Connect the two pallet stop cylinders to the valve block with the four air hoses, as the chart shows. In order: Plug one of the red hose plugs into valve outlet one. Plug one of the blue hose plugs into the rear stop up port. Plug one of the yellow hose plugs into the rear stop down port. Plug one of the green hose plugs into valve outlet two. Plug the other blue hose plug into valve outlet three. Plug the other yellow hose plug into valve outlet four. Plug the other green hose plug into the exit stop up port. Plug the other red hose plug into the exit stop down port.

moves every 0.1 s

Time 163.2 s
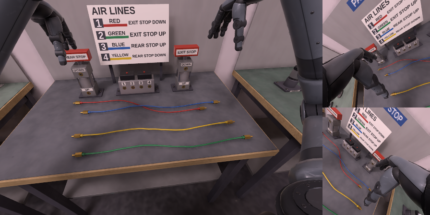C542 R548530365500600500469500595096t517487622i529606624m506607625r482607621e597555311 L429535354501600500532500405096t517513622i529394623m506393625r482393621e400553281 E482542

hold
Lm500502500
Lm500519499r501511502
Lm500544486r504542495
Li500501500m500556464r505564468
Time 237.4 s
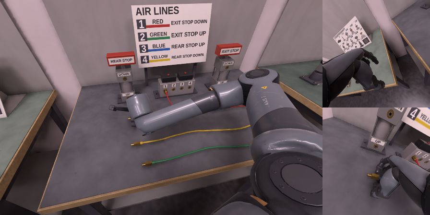C542 R469621367478597502507499600014t517525606i526567608m506544573r487540565e566553334 L369578272500600500549500413038t517491623i527416625m506456575r487460567e410504170 E472542

Rm500500497r500500497
Rt500503500i500497500m500500497r500500497
Rt500503500m500500497r500500497
Rt500503500i500498500m500500497r500500497
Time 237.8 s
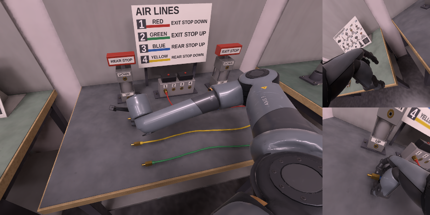C542 R469621367478597502507499600008t518529606i526564608m506544569r487540561e566553334 L369578272500600500549500413038t517491623i527416625m506456575r487460567e410505170 E472542

Rt500503500i500498499m500500497r500500497
Ri500497499m500500497
Rt500502500m500500497r500501497
Ri500498500m500500497
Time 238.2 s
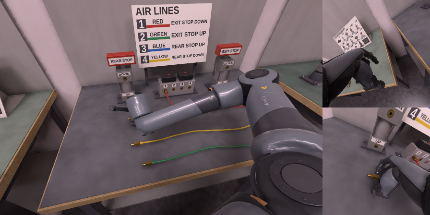C542 R469621367478597502507499600006t518531606i525562607m506544566r487541558e566553334 L369578272500600500549500413038t517491623i527416625m506456575r487460567e410505170 E472542

Rt500503500i500498500
R501499501m500501498r500501499
R501497501
R500494501i500498500r500501500e500494500
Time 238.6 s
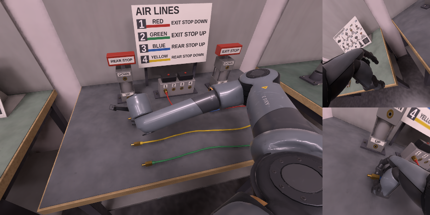C542 R470621367478598502507499600005t518532606i525562608m506545564r487542557e566553334 L369578272500600500549500413038t517491623i527416625m506456575r487460567e410505169 E472542

R500491500t500501500m500500501r500500501
R500491500m500499503r500500502
R500492500m500499504r500499503
R499492500
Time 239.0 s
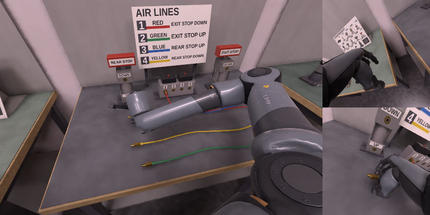C542 R469618367478597502507499600005t518531607i525562608m506544567r487542559e567552334 L369579272500600500549500413038t517491623i527416625m506456575r487460567e410504170 E472542

R499494499
hold
R500499500
hold
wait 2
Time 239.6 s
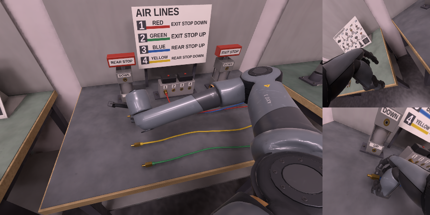C542 R469617367478597502507499600005t518531607i525562608m506544567r487541560e567552334 L369579272500600500549500413038t517491623i527416625m506456575r487460567e410504170 E472542

B504500500
B515500500
B526500500
B529500500
